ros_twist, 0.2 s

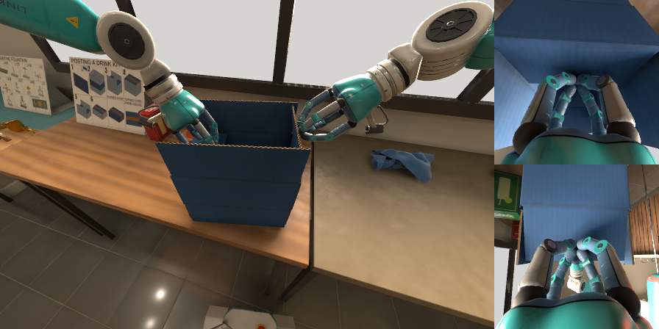R 461 -78 252, -3 74 -67, -73 44 52, 7, tips 0 -11 123, 10 0 123, 0 9 122, -9 0 122. L 452 128 200, 3 -42 -91, 67 68 -30, 9, tips 0 11 123, 11 0 124, 0 -11 123, -11 0 123. Base. Head 6 44. Camera 157 8 436, 72 8 -69, 10 -99 0

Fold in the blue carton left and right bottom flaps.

right_twist: {linear: {x: -0.005, y: 0.040, z: -0.014}, angular: {x: -0.24, y: -0.01, z: 0.00}}
right_gripper: {position: 0.009}
right_thumb: {thumb_x: 0.000, thumb_y: 0.000, thumb_z: 0.000}
right_index: {index_x: 0.000, index_y: 0.000, index_z: 0.000}
right_middle: {middle_x: 0.000, middle_y: 0.005, middle_z: 0.002}
right_ring: {ring_x: -0.006, ring_y: 0.000, ring_z: 0.004}
left_twist: {linear: {x: 0.000, y: 0.000, z: 0.000}, angular: {x: 0.00, y: 0.00, z: 0.00}}
left_gripper: {position: 0.011}
left_thumb: {thumb_x: 0.000, thumb_y: 0.000, thumb_z: 0.000}
left_index: {index_x: 0.000, index_y: 0.000, index_z: 0.000}
left_middle: {middle_x: 0.000, middle_y: 0.000, middle_z: 0.000}
left_ring: {ring_x: 0.000, ring_y: 0.000, ring_z: 0.000}
cmd_vel: {linear: {x: 0.000, y: 0.000}, angular: {z: 0.00}}
head: {pan: 0.00, tilt: 0.00}
